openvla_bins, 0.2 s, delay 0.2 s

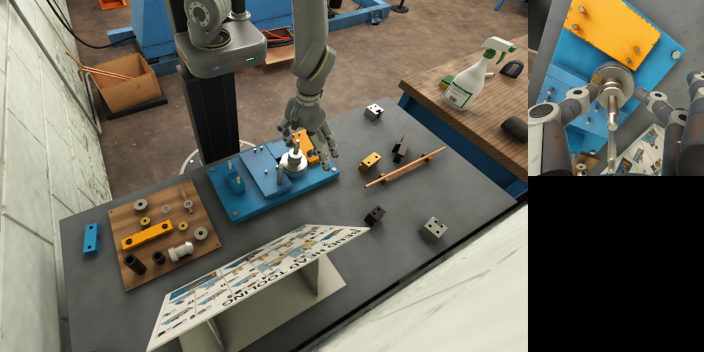R 112 -92 827, 1 60 80, 84 43 -33, 50, tips 0 -38 176, 30 103 173, 0 36 178, -30 103 173. Base. Camera 729, 2 -59 -81

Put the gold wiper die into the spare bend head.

165 122 134 142 157 137 88 128 128 128 128 130 126 128 128 128 128 129 126 128 128 128
